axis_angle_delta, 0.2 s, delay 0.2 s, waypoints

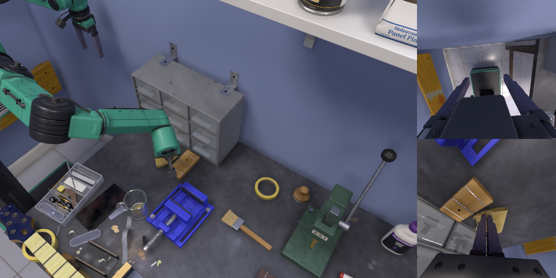R 295 -525 778, 29 29 -91, -71 71 0, 2. L 435 -44 934, 0 0 -100, 0 -100 0, 80. Camera -156 -1008 1704, 51 35 -79, 58 -81 1

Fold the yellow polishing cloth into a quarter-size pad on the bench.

right position: 1.8 -0.2 -0.2; rotation: -0.35 -0.31 0.89 0.6; gripper: 0.0
left position: 0.0 0.0 0.0; rotation: -0.70 -0.71 0.07 0.1
